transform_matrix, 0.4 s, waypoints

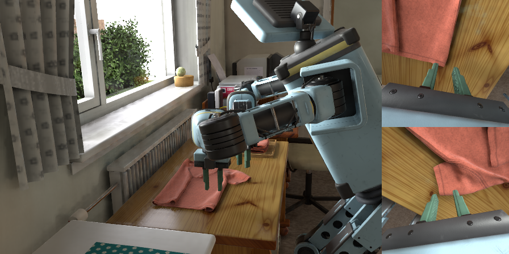R 336 -66 72, -1 0 -100, 77 -63 0, 34. L 395 196 82, 0 -1 -100, -100 1 0, 32. Base. Camera 123 1335 586, 28 -93 -25, -96 -27 -5
right matrix: 0.633 0.774 -0.006 0.336 0.774 -0.633 -0.004 -0.066 -0.007 -0.003 -1.000 0.072; gripper: 0.034
left matrix: -0.008 -1.000 -0.002 0.395 -1.000 0.008 -0.007 0.196 0.007 0.002 -1.000 0.082; gripper: 0.032
base: 0.000 0.000 0.000

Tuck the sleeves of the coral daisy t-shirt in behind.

right matrix: 0.635 0.773 -0.006 0.337 0.773 -0.635 -0.002 -0.067 -0.006 -0.003 -1.000 0.067
left matrix: -0.008 -1.000 -0.002 0.395 -1.000 0.008 -0.006 0.196 0.006 0.002 -1.000 0.082
